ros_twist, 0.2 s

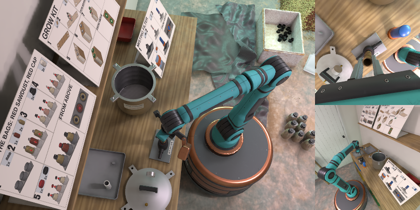R 342 388 167, 15 -2 -99, -14 -99 0, 25. Base. Camera 136 876 1546, 20 -40 -89, -87 -49 2

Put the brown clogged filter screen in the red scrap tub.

twist: {linear: {x: 0.043, y: 0.006, z: 0.167}, angular: {x: 0.00, y: -0.05, z: -0.09}}
gripper: {position: 0.017}
cmd_vel: {linear: {x: 0.000, y: 0.000}, angular: {z: 0.00}}
